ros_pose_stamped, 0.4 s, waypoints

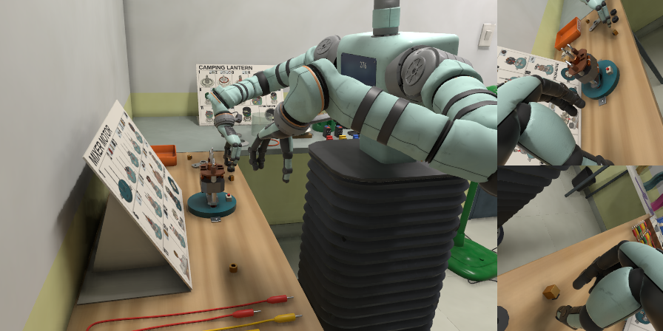R 418 -138 52, 17 6 -98, -32 95 0, 14, tips 13 21 104, 13 58 105, 5 37 62. L 402 256 187, 0 -1 -100, -47 88 -1, 64, tips 13 -1 105, 20 -78 106, 5 -78 105. Base. Camera 594 889 452, -21 -91 -36, -98 21 4
right_pose: {position: {x: 0.4179, y: -0.1381, z: 0.0522}, orientation: {x: -0.163, y: 0.983, z: 0.014, w: 0.088}}
right_gripper: {position: 0.0140}
right_thumb: {thumb_x: 0.0129, thumb_y: 0.0207, thumb_z: 0.1044}
right_index: {index_x: 0.0127, index_y: 0.0580, index_z: 0.1052}
right_middle: {middle_x: 0.0052, middle_y: 0.0365, middle_z: 0.0625}
left_pose: {position: {x: 0.4020, y: 0.2558, z: 0.1873}, orientation: {x: 0.243, y: -0.970, z: 0.003, w: 0.001}}
left_gripper: {position: 0.0637}
left_thumb: {thumb_x: 0.0127, thumb_y: -0.0013, thumb_z: 0.1045}
left_index: {index_x: 0.0196, index_y: -0.0775, index_z: 0.1057}
left_middle: {middle_x: 0.0050, middle_y: -0.0777, middle_z: 0.1054}
base: {forward: 0.0000, left: 0.0000, turn_left: 0.000}

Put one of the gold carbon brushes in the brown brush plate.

right_pose: {position: {x: 0.4127, y: -0.1282, z: 0.0301}, orientation: {x: -0.163, y: 0.983, z: 0.014, w: 0.088}}
right_gripper: {position: 0.0104}
right_thumb: {thumb_x: 0.0129, thumb_y: 0.0254, thumb_z: 0.1039}
right_index: {index_x: 0.0132, index_y: 0.0544, index_z: 0.1047}
right_middle: {middle_x: 0.0052, middle_y: 0.0365, middle_z: 0.0616}
left_pose: {position: {x: 0.4019, y: 0.2558, z: 0.1873}, orientation: {x: 0.243, y: -0.970, z: 0.003, w: 0.001}}
left_thumb: {thumb_x: 0.0127, thumb_y: -0.0019, thumb_z: 0.1045}
left_index: {index_x: 0.0195, index_y: -0.0770, index_z: 0.1056}
